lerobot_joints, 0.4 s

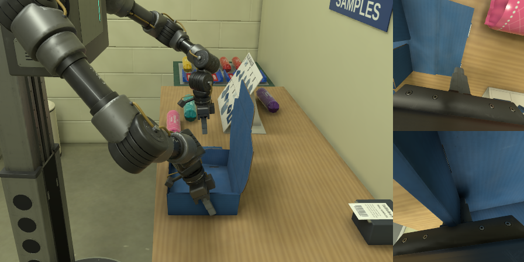R joints 44 23 -92 84 -33 -54 117, 488 -131 21, 42 3 -91, -6 100 1, 10. L joints 48 42 -78 91 -66 -33 130, 458 310 79, 10 0 -99, -4 100 -1, 0. Torso joints 940. Base. Camera 456 -1122 757, -2 90 -43, 100 3 3
{"right_j1.pos": 44.3, "right_j2.pos": 23.1, "right_j3.pos": -91.8, "right_j4.pos": 83.7, "right_j5.pos": -33.2, "right_j6.pos": -53.5, "right_j7.pos": 117.3, "right_grip.pos": 9, "left_j1.pos": 48.3, "left_j2.pos": 42.4, "left_j3.pos": -77.8, "left_j4.pos": 90.8, "left_j5.pos": -66.3, "left_j6.pos": -33.0, "left_j7.pos": 129.5, "left_grip.pos": 0, "t1.pos": 939.9, "forward.pos": 0.0, "left.pos": 0.0, "turn_left.pos": 0.0}

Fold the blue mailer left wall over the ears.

{"right_j1.pos": 44.5, "right_j2.pos": 23.4, "right_j3.pos": -94.8, "right_j4.pos": 83.9, "right_j5.pos": -27.5, "right_j6.pos": -54.1, "right_j7.pos": 114.5, "right_grip.pos": 8, "left_j1.pos": 46.4, "left_j2.pos": 37.8, "left_j3.pos": -79.4, "left_j4.pos": 71.7, "left_j5.pos": -60.8, "left_j6.pos": -25.1, "left_j7.pos": 114.9, "left_grip.pos": 0, "t1.pos": 939.1, "forward.pos": 0.0, "left.pos": 0.0, "turn_left.pos": 0.0}
